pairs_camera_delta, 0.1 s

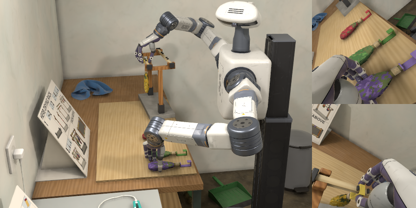R -49 -216 2044, -4 93 36, -100 -5 4, 23, tips 15 32 124, 21 64 127, 4 76 125, -13 76 122, -28 78 109. L 10 232 1599, 2 93 36, 10 36 -93, 42, tips 17 -14 125, 21 -71 125, 4 -71 124, -13 -89 122, -28 -91 109. Base. Camera 827, -2 -93 -37

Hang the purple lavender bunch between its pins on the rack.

R: position x=+0 y=+2 z=+1 rotation rx=+0.1 ry=+0.1 rz=-0.3 grip=+2 thumb thumb_x=+0 thumb_y=-2 thumb_z=+0 index index_x=+0 index_y=+2 index_z=+0 middle middle_x=+0 middle_y=+2 middle_z=+0 ring ring_x=+0 ring_y=+2 ring_z=+0 little little_x=+0 little_y=+2 little_z=+0 | L: position x=-1 y=-19 z=-1 rotation rx=+0.2 ry=+0.2 rz=-1.9 grip=-15 thumb thumb_x=+0 thumb_y=-9 thumb_z=-1 index index_x=+0 index_y=+4 index_z=-1 middle middle_x=+0 middle_y=+5 middle_z=-2 ring ring_x=+0 ring_y=+0 ring_z=+0 little little_x=+0 little_y=+0 little_z=+0 | base forward=+0 left=+0 turn_left=+0.0
